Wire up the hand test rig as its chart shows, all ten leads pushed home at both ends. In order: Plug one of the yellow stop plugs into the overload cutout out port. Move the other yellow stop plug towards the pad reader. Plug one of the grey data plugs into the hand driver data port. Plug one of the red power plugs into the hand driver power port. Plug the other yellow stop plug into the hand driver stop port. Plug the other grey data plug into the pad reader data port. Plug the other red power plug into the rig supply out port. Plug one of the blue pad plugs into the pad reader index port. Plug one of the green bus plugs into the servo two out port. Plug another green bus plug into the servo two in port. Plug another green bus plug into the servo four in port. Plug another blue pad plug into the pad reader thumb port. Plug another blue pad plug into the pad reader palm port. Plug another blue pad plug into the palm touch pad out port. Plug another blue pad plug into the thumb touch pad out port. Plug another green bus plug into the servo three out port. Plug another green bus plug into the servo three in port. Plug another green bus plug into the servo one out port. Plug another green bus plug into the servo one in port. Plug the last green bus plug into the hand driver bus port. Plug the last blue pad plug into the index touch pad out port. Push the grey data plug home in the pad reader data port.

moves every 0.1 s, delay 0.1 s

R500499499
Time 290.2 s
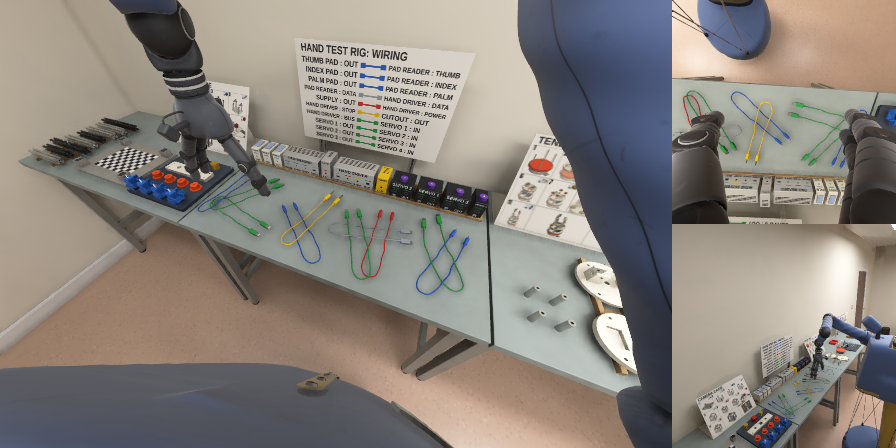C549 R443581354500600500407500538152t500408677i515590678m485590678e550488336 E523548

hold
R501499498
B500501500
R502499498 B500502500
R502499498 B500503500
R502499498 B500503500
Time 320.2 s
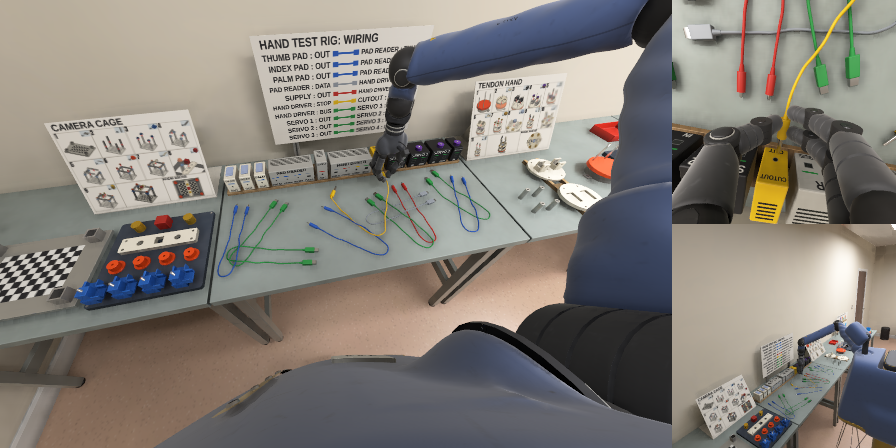C553 R551644421501600501406501465004t500487676i515513678m485514678e632516362 E488552

R499498501499500500500
R499497503498500500500
R498497504498500500500
R498498504
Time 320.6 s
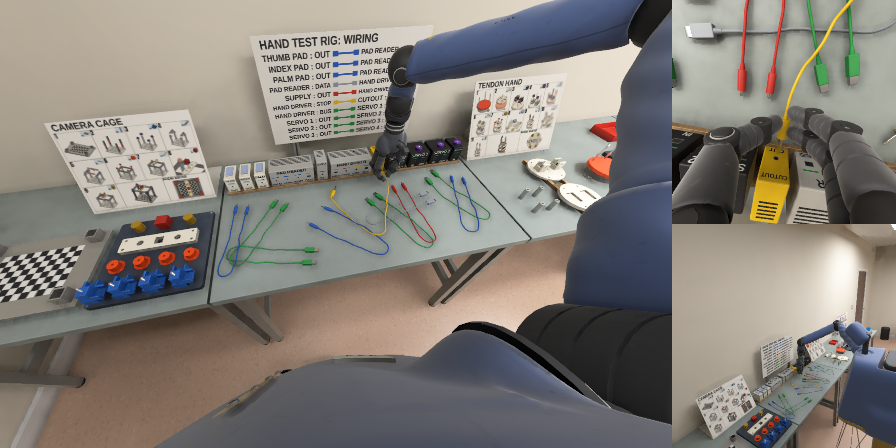C553 R551644422501600499406500465004t500487676i515513678m485514678e631516362 E488552

R498499503498501499500
R499498502
R499498501
hold
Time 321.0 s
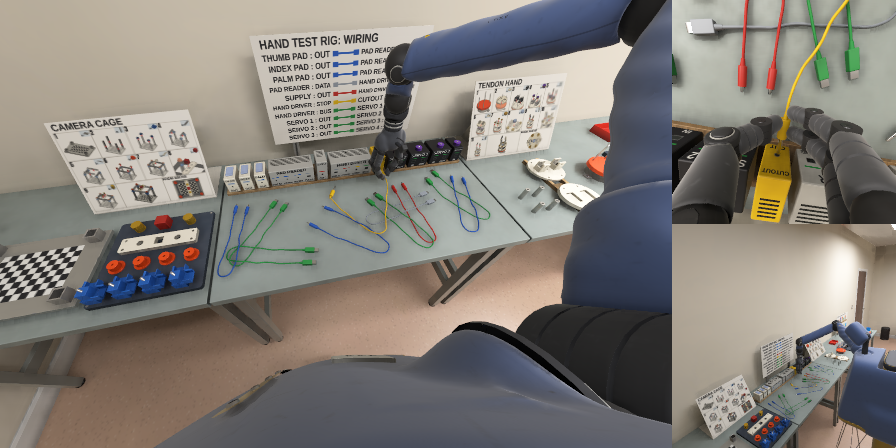C553 R550644423501600496406500465004t500487676i515513678m485514678e628516364 E488552

hold
hold
hold
hold
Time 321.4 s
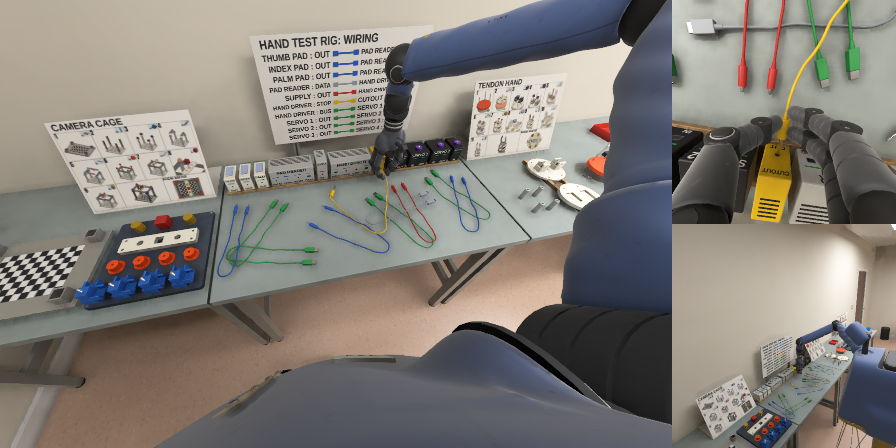C553 R550644423501600496406500465004t500487676i515513678m485514678e628516364 E488552

hold
hold
hold
hold
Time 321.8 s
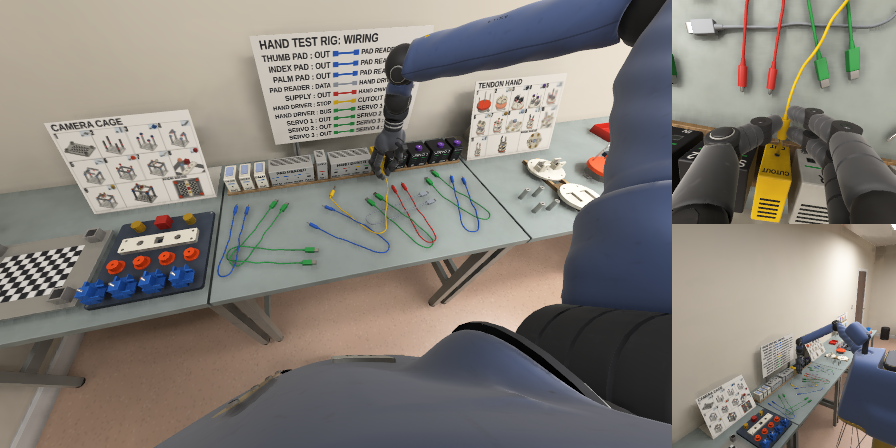C553 R550644423502600496406500465004t500487676i515513678m485514678e628516364 E488552

hold
hold
hold
hold
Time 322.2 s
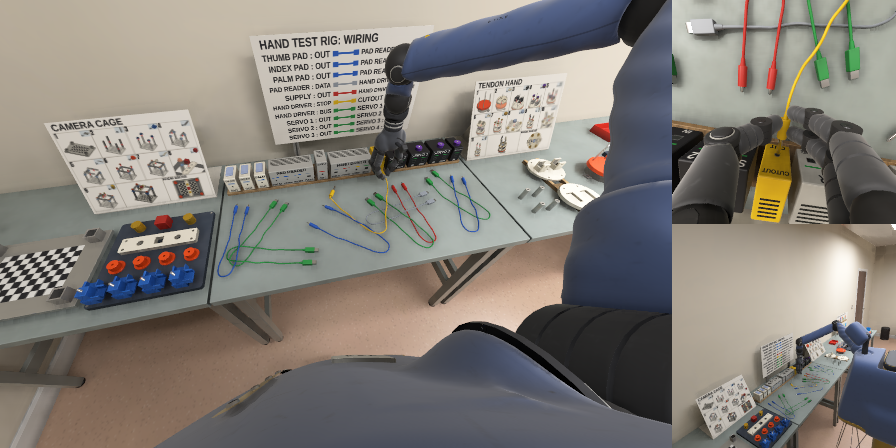C553 R550644423502600496406500465004t500487676i515513678m485514678e628516364 E488552

hold
hold
hold
hold
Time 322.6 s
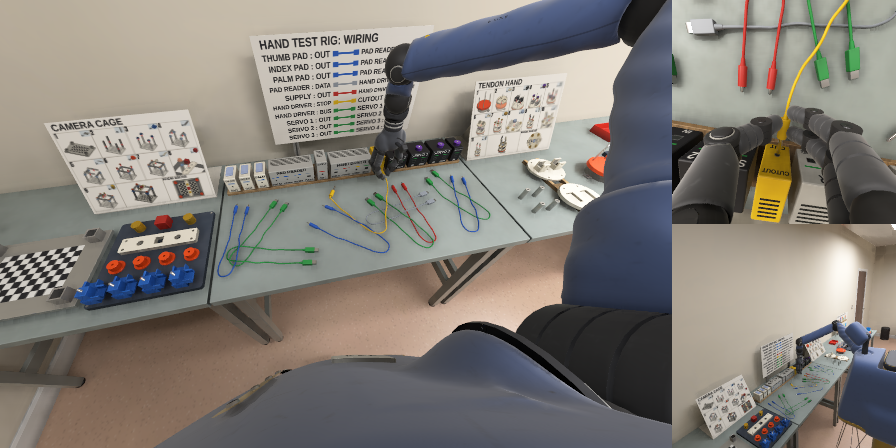C553 R550644423501600496406500465004t500487676i515513678m485514678e628516364 E488552

hold
hold
hold
hold
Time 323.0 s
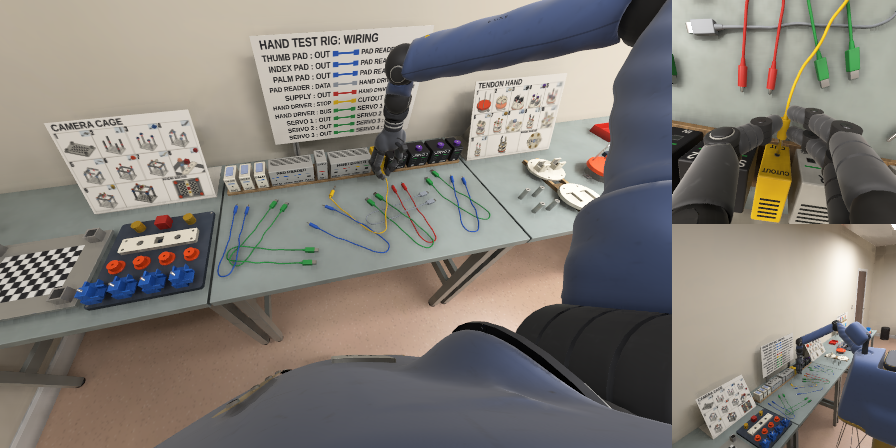C553 R550644423501600496406500465004t500487676i515513678m485514678e628516364 E488552

hold
hold
hold
hold
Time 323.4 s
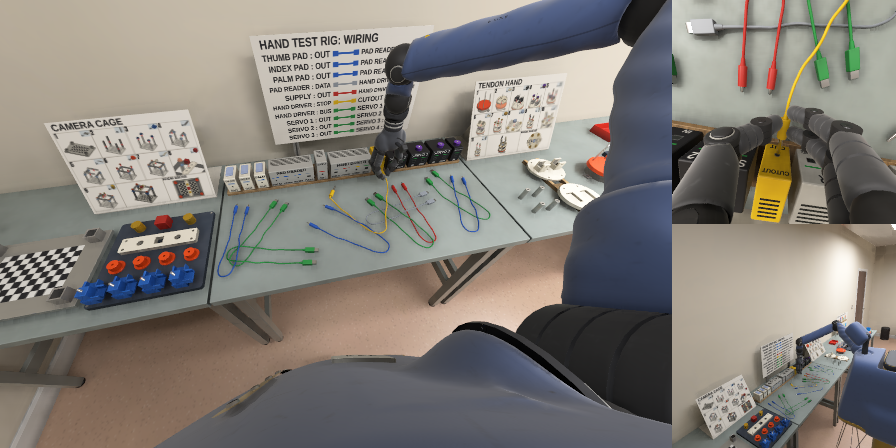C553 R550644423501600496406500465004t500487676i515513678m485514678e628516364 E488552

hold
hold
hold
hold
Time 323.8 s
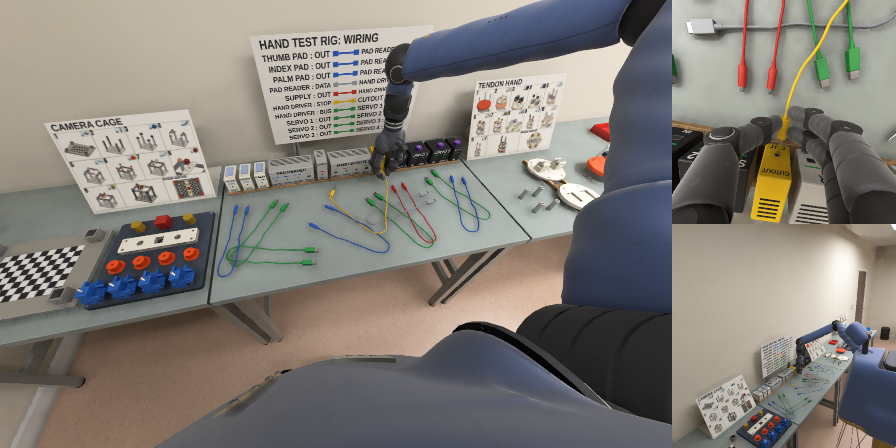C553 R550644423501600496406500465004t500487676i515513678m485514678e628516364 E488552

hold
hold
hold
R499499500
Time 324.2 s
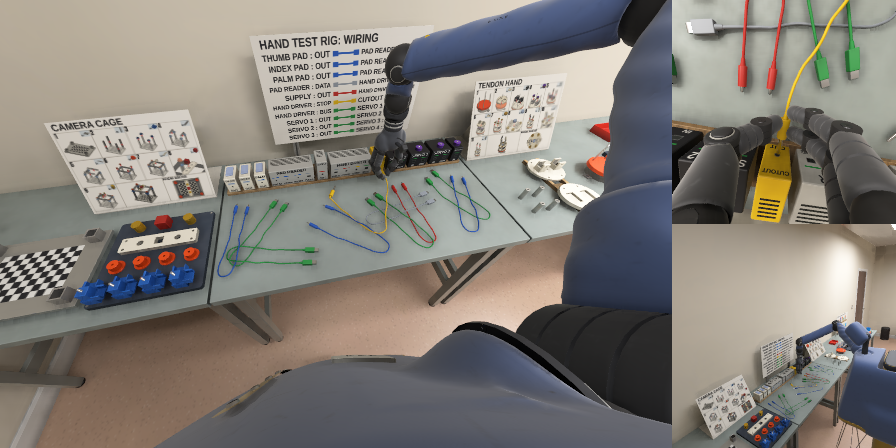C553 R550644423501600496406500465004t500487676i515513678m485514678e628516364 E488552

R499499501
R499499501499500500500
R499499501
R499499502
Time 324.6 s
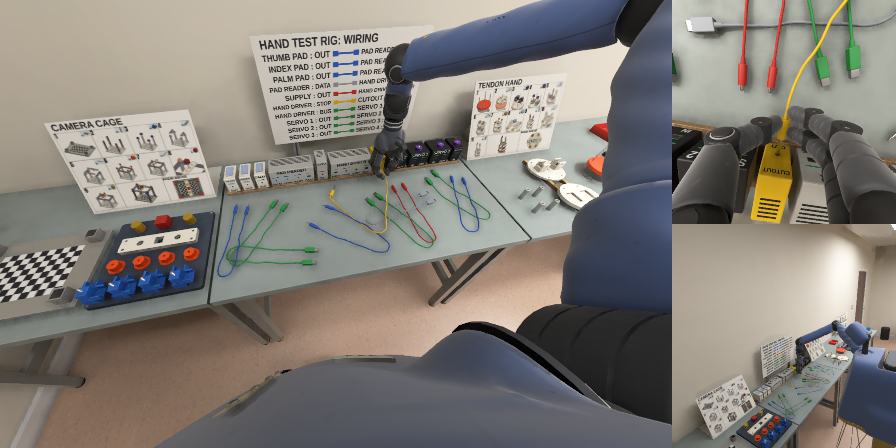C553 R550644424501600495406500465004t500487676i515513678m485514678e627516364 E488552

R499499503t500513495i500490496m500488496
R499498503
R498498503t500505498i500495498m500495498
R499499498t500506497i500494498m500494498
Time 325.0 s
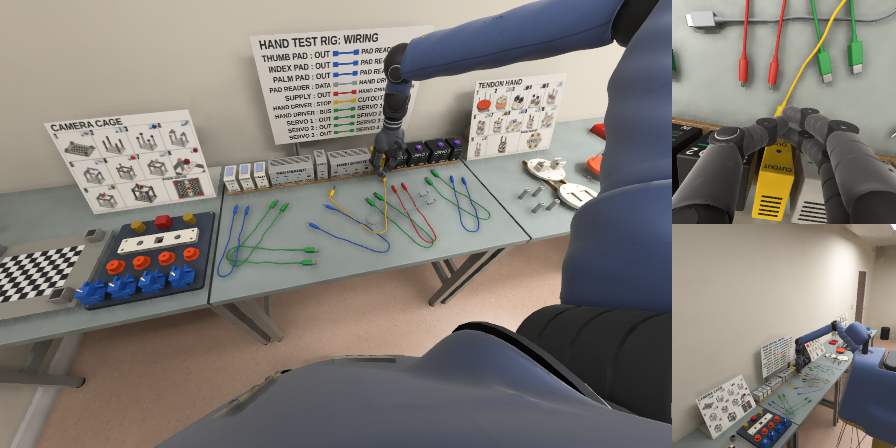C553 R550644426501600495406500465000t500495673i515507676m485507676e627516365 E488552

R500499496t500507497i500493498m500493498
Rt500508496i500493497m500493497
Ri500493497m500493497
Rt500509496i500493497m500493497
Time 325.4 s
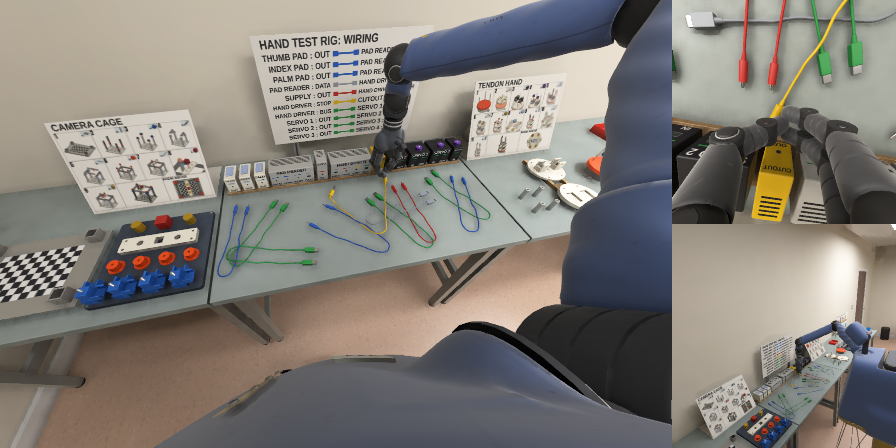C553 R550644425501600496406500465000t500495673i515506676m485506676e627516365 E488552

hold
hold
R500498499500501500500t500505498i500495498m500495498
R500497498500502500500t500498500i500501500m500501500
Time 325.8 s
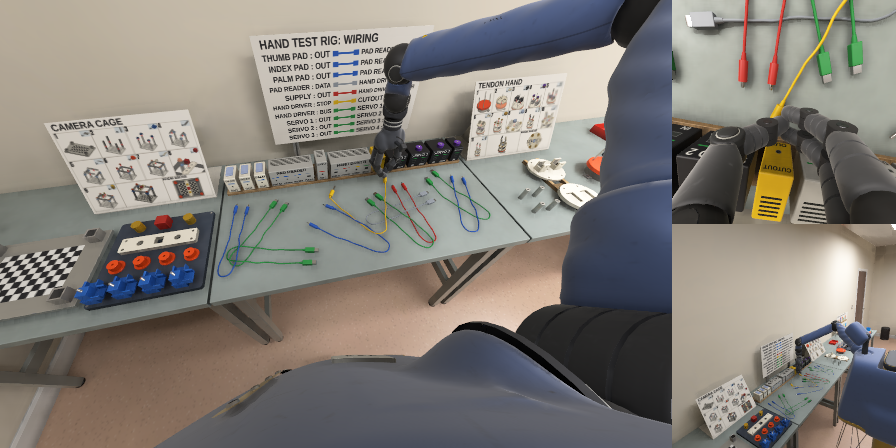C553 R550644425501600495406500466000t500495674i515506676m485506676e627516365 E488552

R501496498501503500500t500485503i500512502m500512502
R502494498501505500500t500492503i500506502m500506502
R503493497501507500500t500487502i500512501m500512501
R504493497502507500500t500496500i500504500m500504500
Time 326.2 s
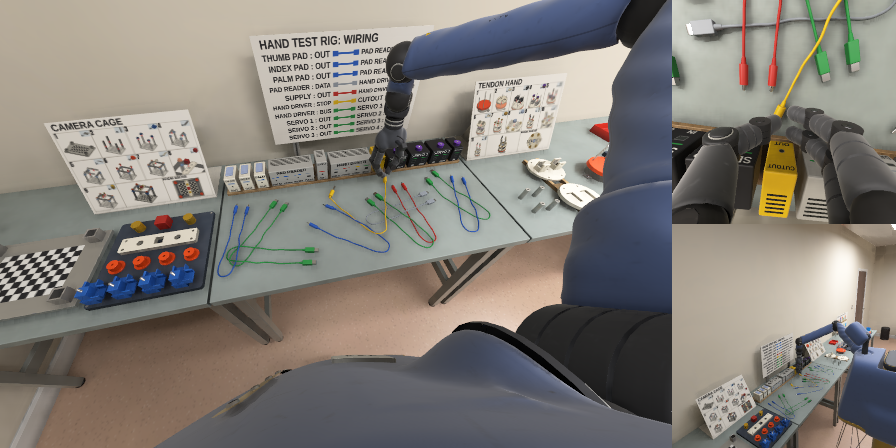C553 R551643425501600496404500472006t500485676i515514678m485514678e628516364 E488552

R504493497502508500500t500489500i500511500m500511500
R503493496502508500500t500497500i500503500m500503500
R502493496501507500500t500491500i500510500m500510500
R502494497501506500500t500497500i500503500m500503500
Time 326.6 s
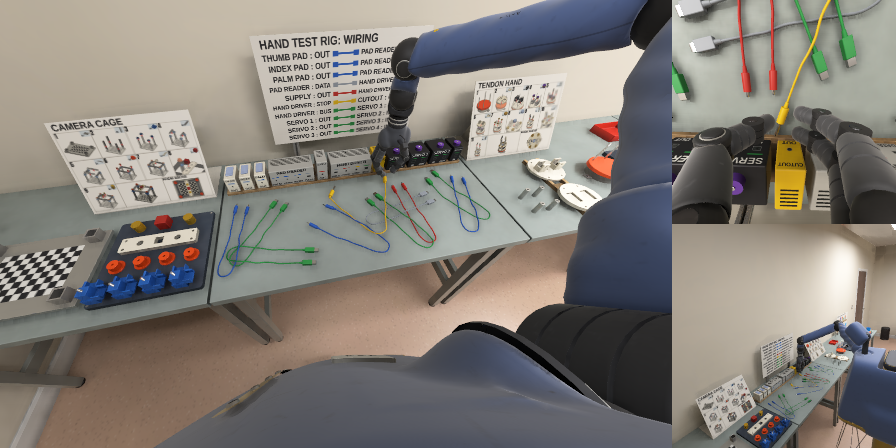C553 R553640424501600499401500483023t500476676i515522678m485522678e632516362 E488552

R502495498501504500500t500490500i500510500m500510500
R502496498501503500500t500484500i500516500m500516500
Rt500481500i500520500m500520500
Rt500486500
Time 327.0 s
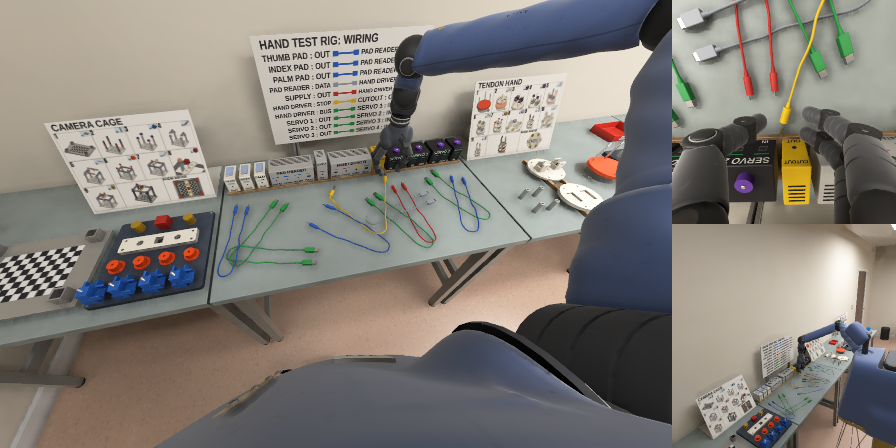C553 R554639423500600500401500489051t500462677i515536678m485536678e634516360 E488552

hold
hold
hold
Rt500495501i500505501m500505501
Rt500487503i500518503m500518503
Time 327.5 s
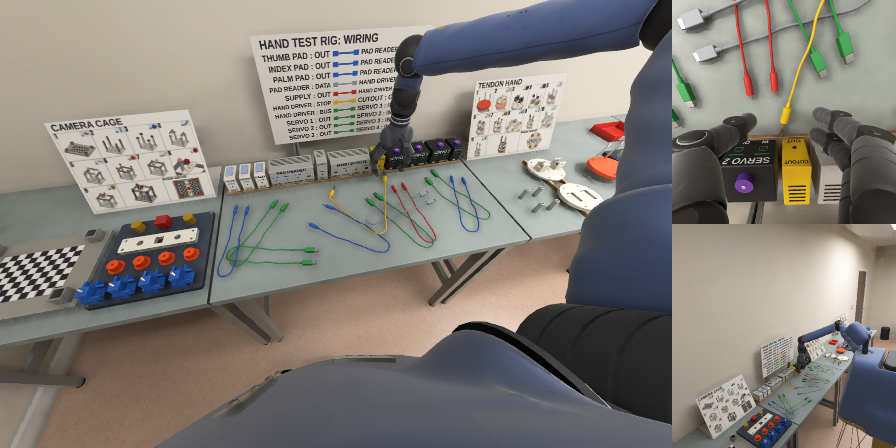C553 R554639423500600500401500489074t500451677i515547678m485547678e634516360 E488552

Rt500468503i500527503m500527503
Rt500463499i500535499m500535499
Rt500472497i500523498m500523498
Rt500488497i500516497m500516497
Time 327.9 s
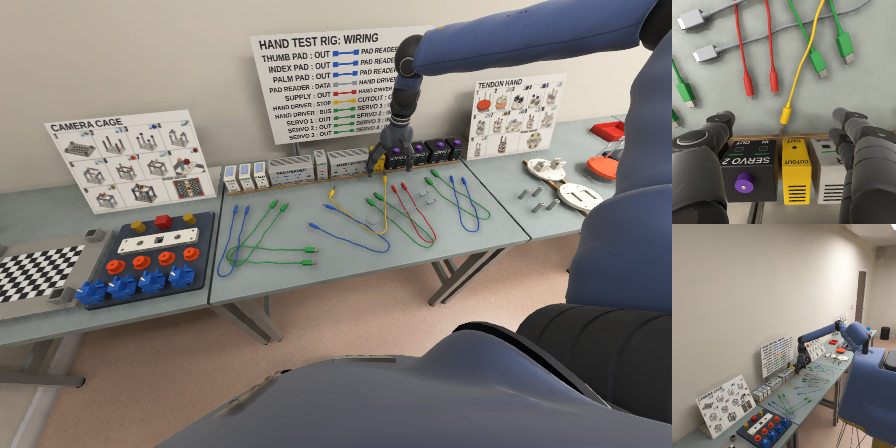C553 R554639423500600500401500489142t500416679i515580680m485580681e634516360 E488552

Rt500494498
hold
Rt500501500i500499500m500499500
Rt500505502i500497501m500497501
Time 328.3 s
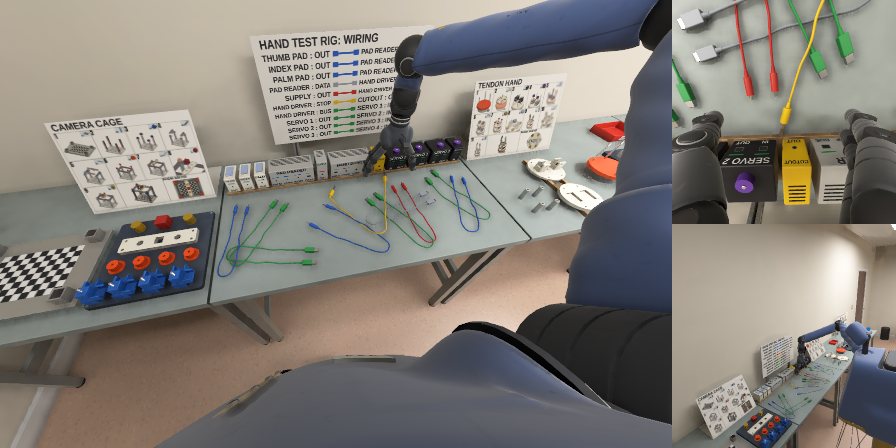C553 R554639423500600500401500489152t500407676i515590678m485590678e634516360 E488552

R499499499t500502500i500499500m500499500
Rt500504501i500497501m500498501
Rt500499499i500500499m500500499
R499499499t500503499i500497499m500497499
R499501499t500505499i500495499m500495499
R499502499t500511500i500489500m500489500
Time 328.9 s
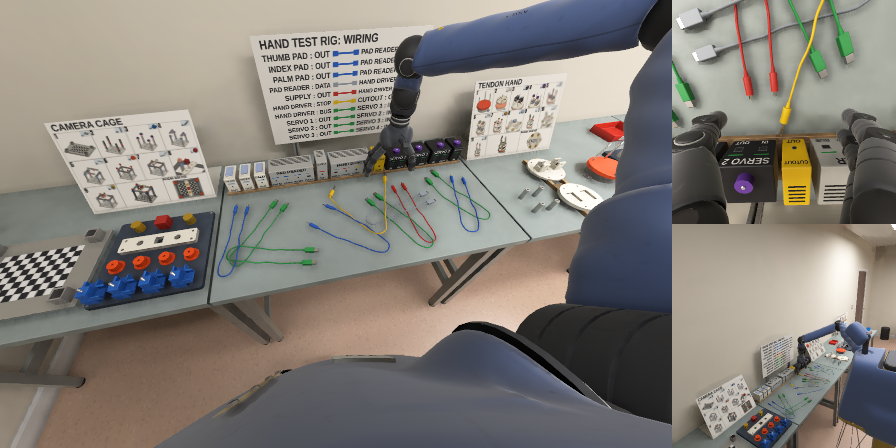C553 R554639423500600500401500489150t500413677i515585678m485586678e634517360 E488552

R499503499t500510500i500488500m500489500
R499503499t500508500i500489500m500489500
R499502499t500506500i500489500m500490500e499501501
R499502499t500505500i500489500m500489500
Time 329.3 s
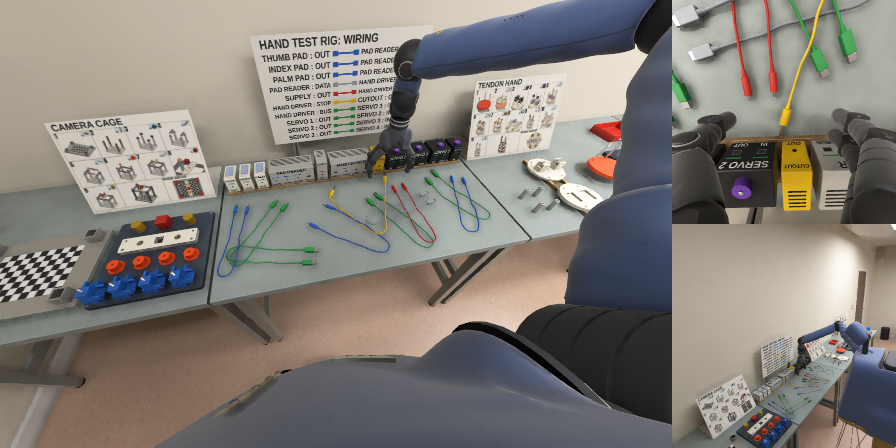C553 R554642423500600500401500489121t500426677i515569678m485570678e634517361 E488552

R499502499t500506500i500489500m500489500
R500502499t500507500i500489500m500489500
R500502499500500501500t500508500i500489500m500489500
R499502498t500509500i500488500m500489500
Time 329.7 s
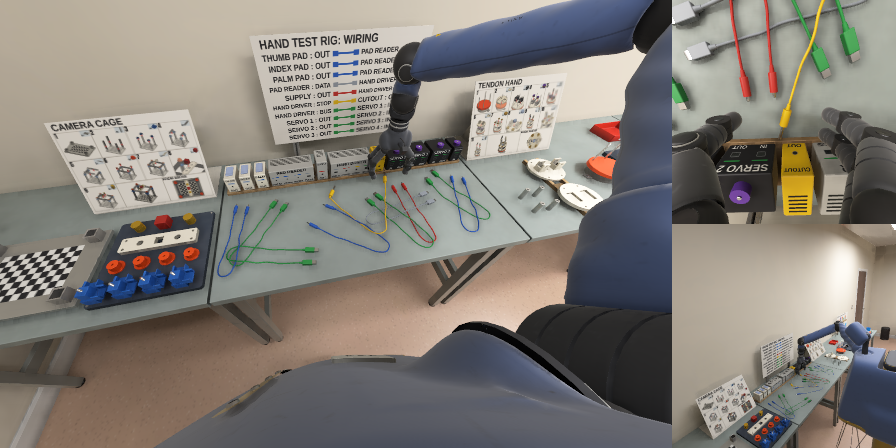C553 R554643424500600500401500489102t500433677i515557678m485558678e634518361 E488552

R499502498t500509500i500488496m500489498
R499502499t500509499i500488490m500488492
R499501500t500509499i500487483m500488486
R499500499t500509500i500489487m500488485
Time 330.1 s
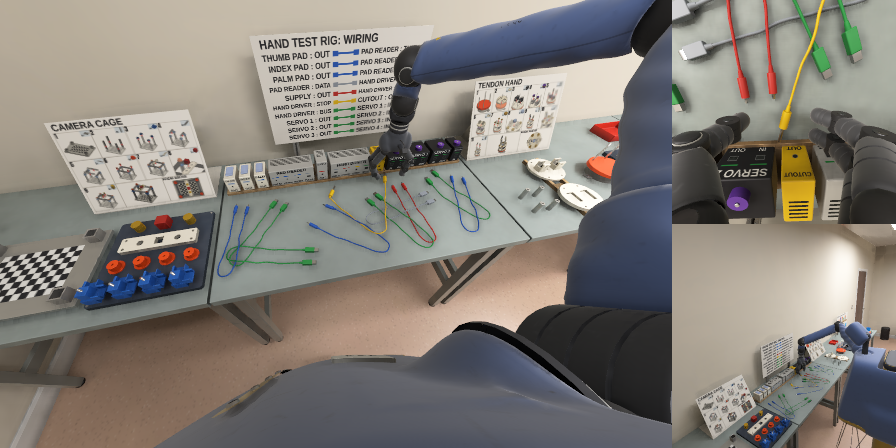C553 R554645423500600500401500489075t500444677i515541671m485542673e634519361 E488552

Rt500512493i500490492m500489490
Rt500512488i500490498m500490496
Rt500512484i500494499m500491498
R499499499t500511488i500494499m500494499
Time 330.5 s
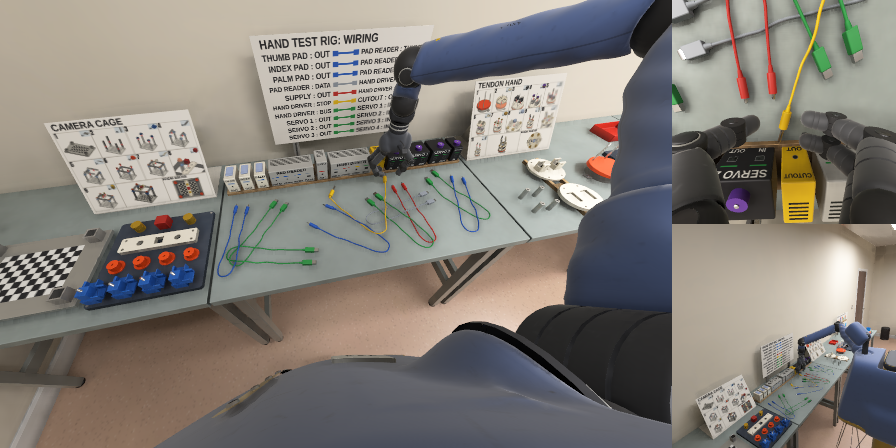C553 R554645423500600500401500489043t500461665i515526660m485527661e634519361 E488552

Rt500509494i500496500m500495500
Rt500507498i500497500m500497500
Rt500505500
Rt500504500
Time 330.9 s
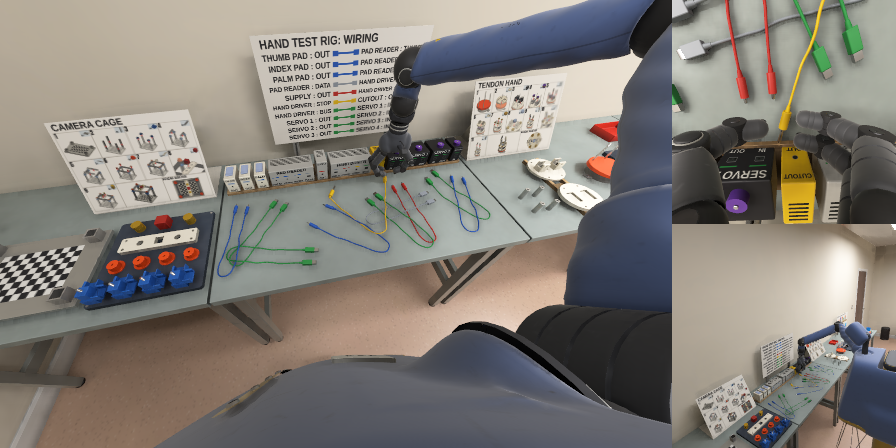C553 R554645423500600500401500489030t500471658i515523660m485523660e634519361 E488552

Rt500504500
Rt500502500
Ri500498499m500498499
Rt500501500i500499500m500500499
Ri500500501m500501500
Rt500501500i500501500
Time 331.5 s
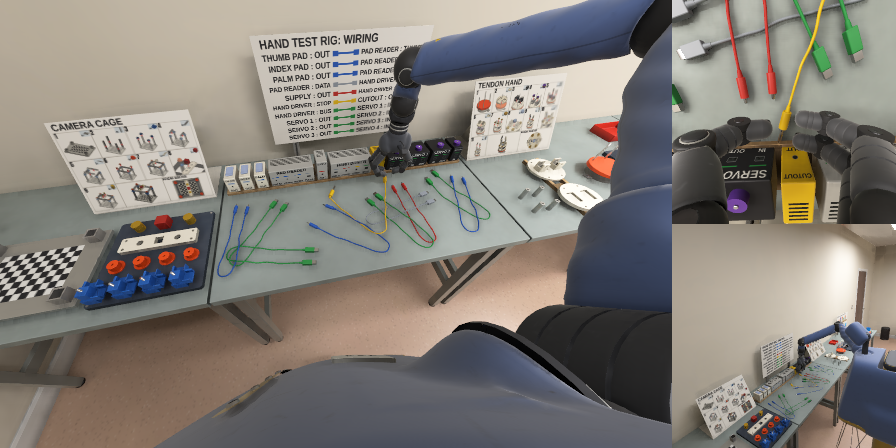C553 R554645423500600500401500489025t500475658i515522660m485522660e634519361 E488552

Rm500500501
hold
R499499499
R499501499
R499503498500501500500
R499504498
R499504498
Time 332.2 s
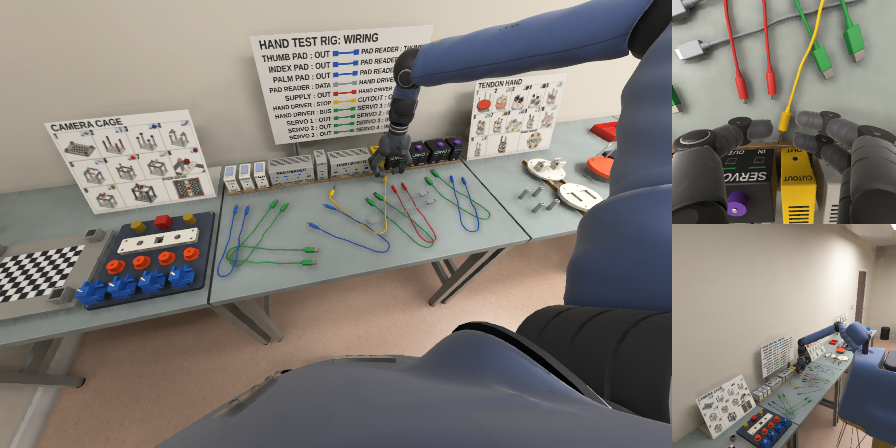C553 R554646423499600500400499490024t500476659i515523660m485522660e634520361 E488552

R499504498500500499500
R499504498
R498504499500501500500
R499504499
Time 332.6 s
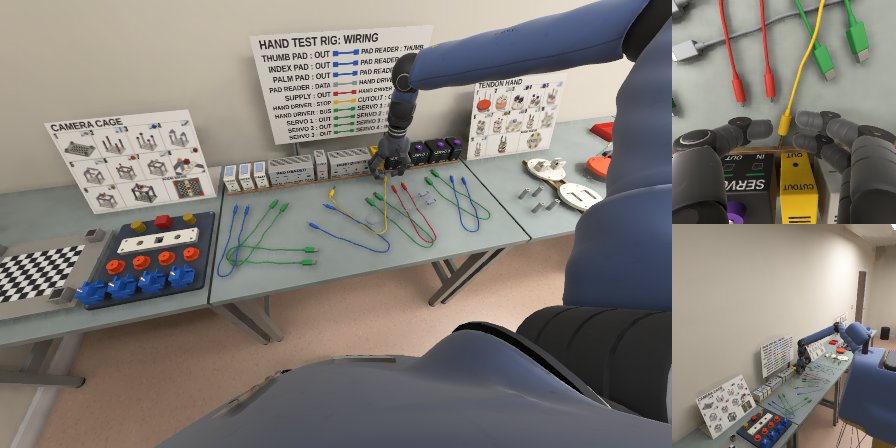C553 R554649423500600500400500490024t500476659i515523660m485522660e633521362 E488552

R500504498
R499504498
R499504499
R499504499500501499500e497502503
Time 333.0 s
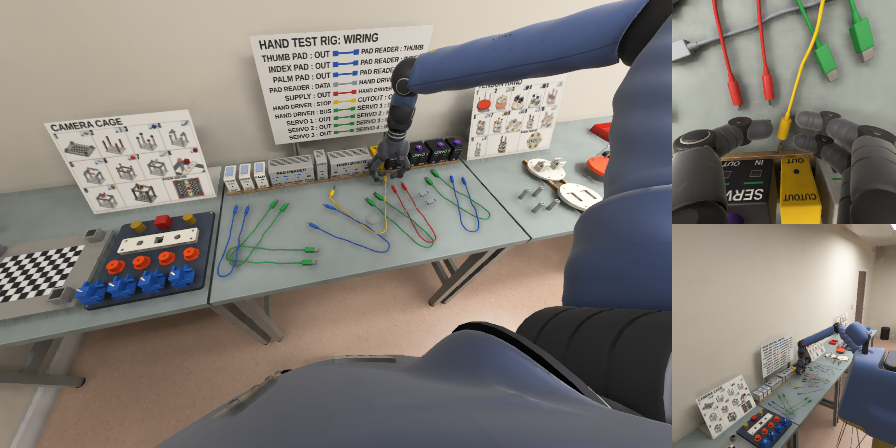C553 R553651423500600500400500491024t500476659i515523660m485522660e633523363 E488552

R499504498
R499503498
R500503499
R500502499
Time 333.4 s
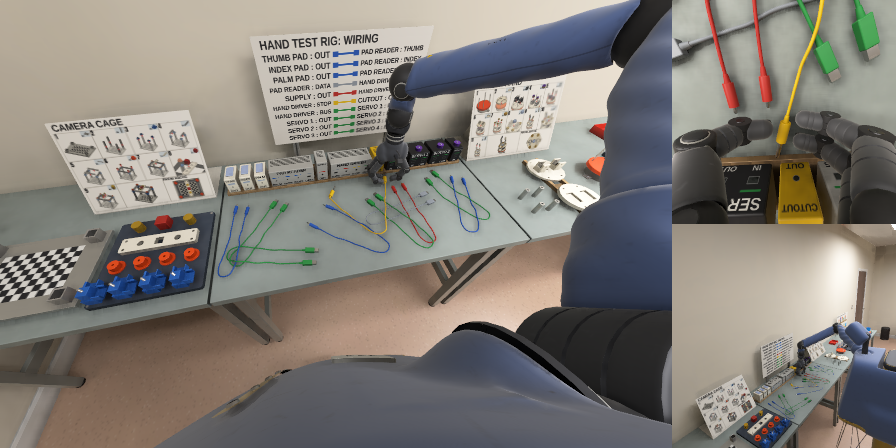C553 R553654423501600500400501492024t500476659i515523660m485522660e632523364 E488552

R499502498
R499502498
R499501499
R500501500
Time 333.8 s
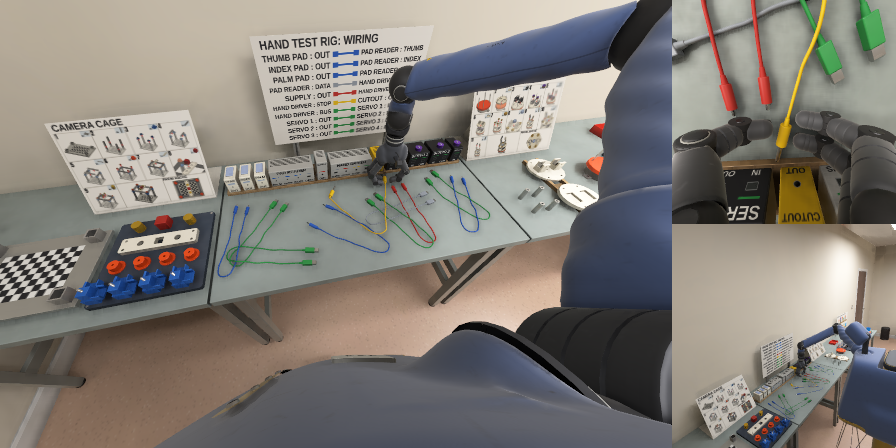C553 R553656422501600499400501492024t500476659i515523660m485522660e632525364 E488552

R500501500
R499502499
R499502499
R499501499
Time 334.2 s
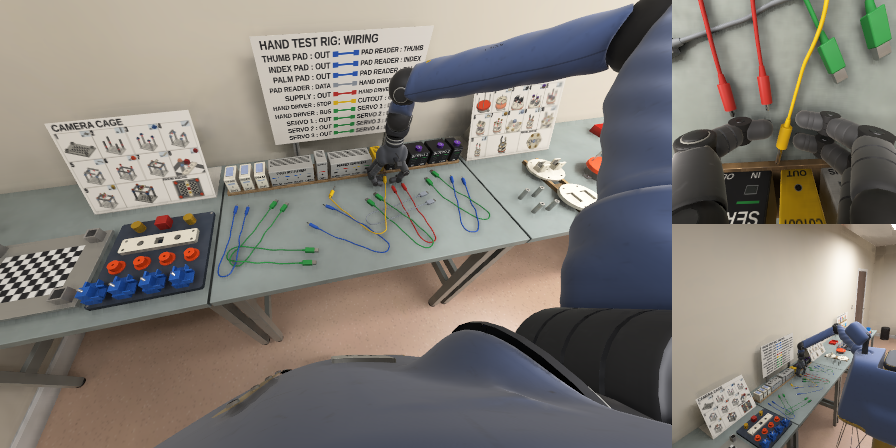C553 R553657423501600499400501492024t500476659i515523660m485522660e632525364 E488552

R499498499m500501500
R500498499
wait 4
Rt500501500
Rt500505500i500496500m500495500
hold
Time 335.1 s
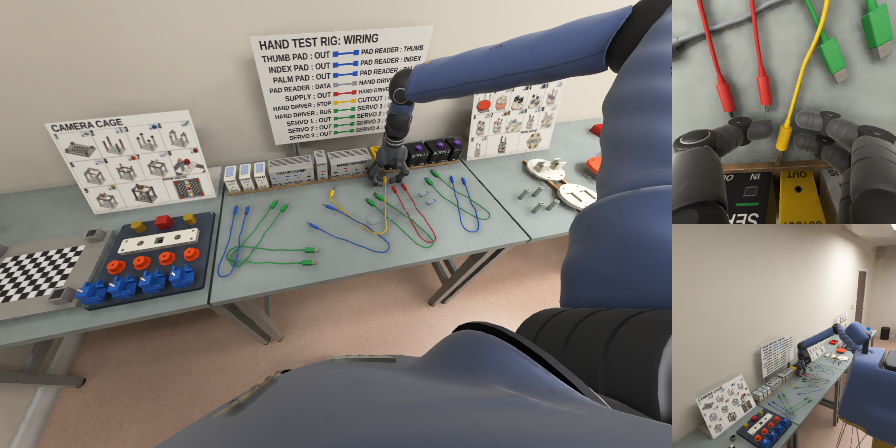C553 R553657423501600500400501492024t500476658i515523660m485523660e632525364 E488552

Rt500504500i500496500
Rt500503500i500496500m500495500
Rt500503500i500496500m500495500
Rt500503500i500496500m500495500
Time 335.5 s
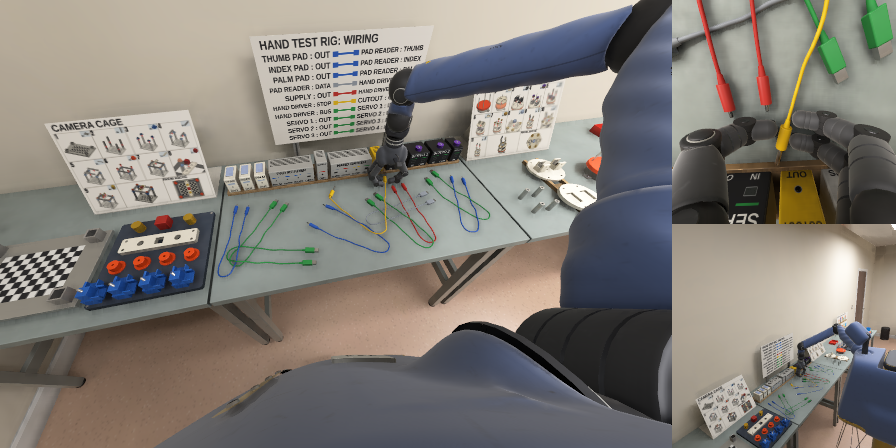C553 R553657423501600500400501492014t500481659i515518660m485517660e632525364 E488552

Rt500504500i500496500m500495500
R499499499t500499500i500495500m500501500
Ri500495500
Rt500501499i500500499m500499499
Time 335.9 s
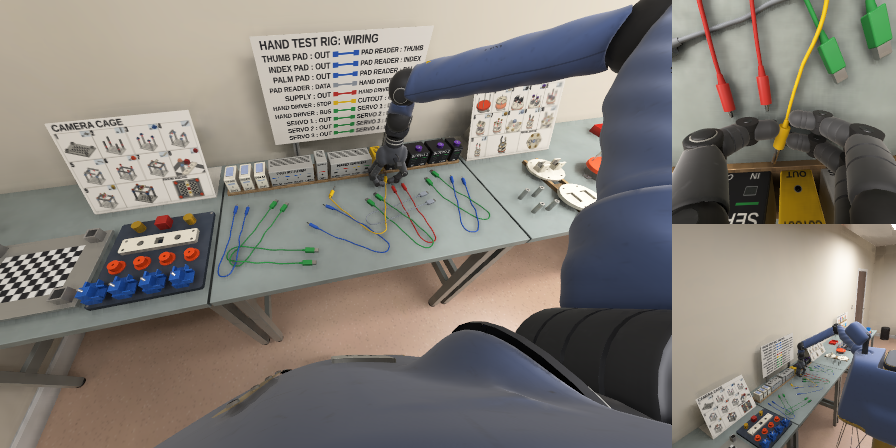C553 R553657423501600500400501492009t500483659i515514660m485514660e632525364 E488552

R500500499t500504498i500499499m500496499
Rt500506497i500498498m500494498
Rt500507497i500496498m500494498
R499499499
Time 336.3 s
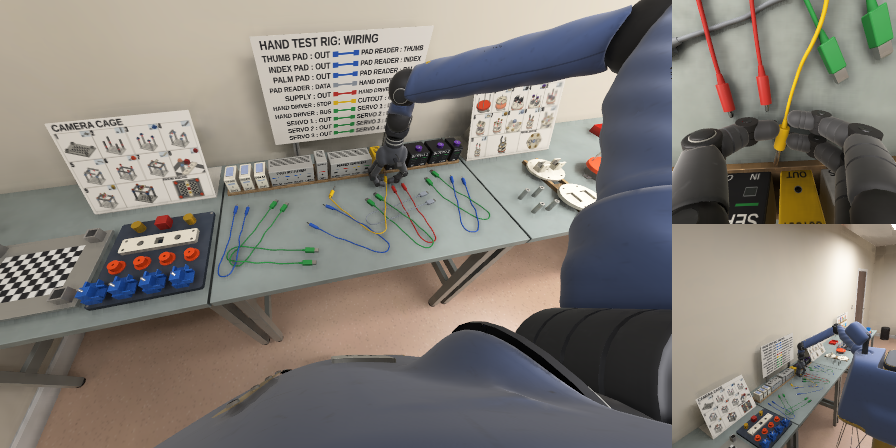C553 R553657423501600500400501492007t500483658i515513660m485513660e632525364 E488552

hold
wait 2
Rt500507497i500495498m500494498
R500497498t500509496i500493497m500492497
R500493498t500509495
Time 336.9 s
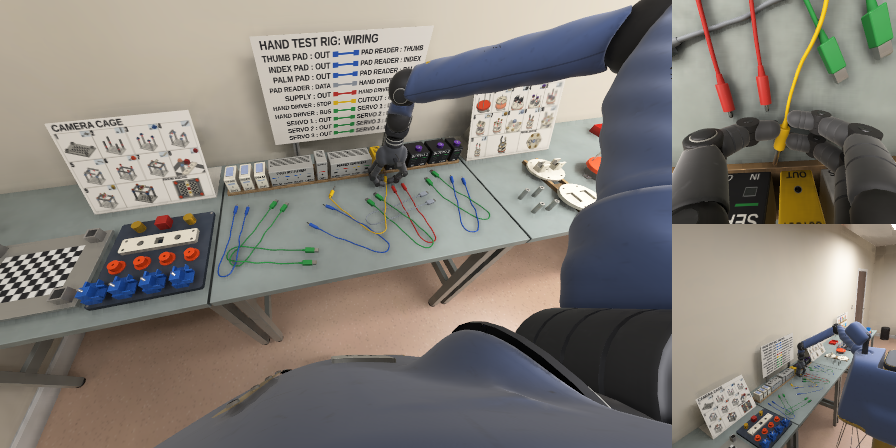C553 R553657423501600500400501492006t500484658i515513660m485513660e632525364 E488552

R499490498t500509495m500491496
R499489497500499500500i500493497
R499490496500497500500
R498492497500495500500
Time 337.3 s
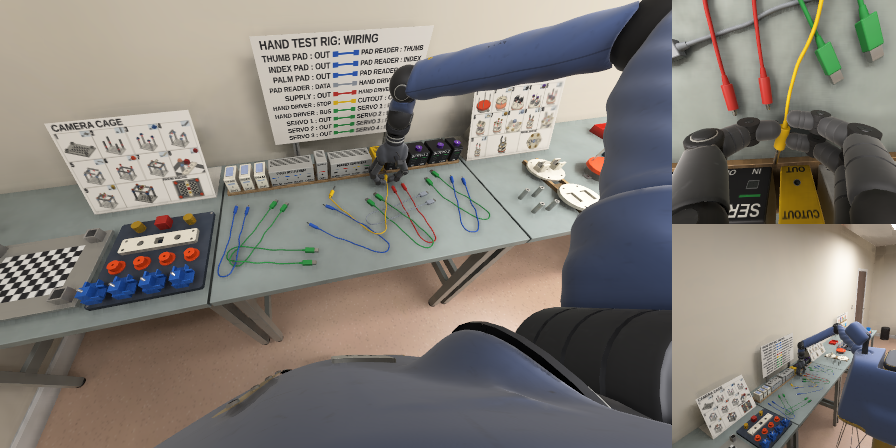C553 R553654422500600500400500491005t500485658i515512660m485513660e633524363 E488552

R497494497500494500500
R496495497500493500500
R496495497500492500500
R496495498500492500500
